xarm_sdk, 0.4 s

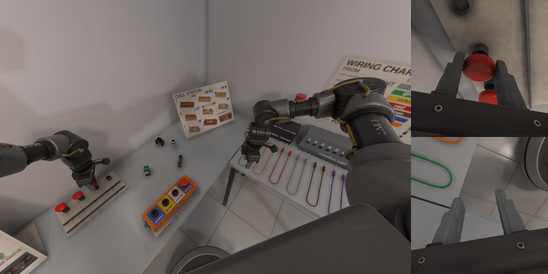R 451 -338 872, 1 0 -100, -94 34 0, 40. L 598 415 796, -1 21 -98, -99 -11 -1, 38. Base. Camera 128 -24 1452, 67 -21 -71, -29 -96 0
right.set_servo_cartesian([451.0, -337.9, 871.6, -179.7, 0.2, -109.8])
right.set_gripper_position(311)
left.set_servo_cartesian([597.7, 414.6, 796.2, -179.5, 12.3, -83.8])
left.set_gripper_position(294)
base.move(0.0, 0.0, 0.0)

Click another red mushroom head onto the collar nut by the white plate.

right.set_servo_cartesian([450.9, -337.9, 871.7, -179.7, 0.2, -109.8])
left.set_servo_cartesian([598.6, 414.8, 815.0, -179.5, 12.3, -83.8])
left.set_gripper_position(221)
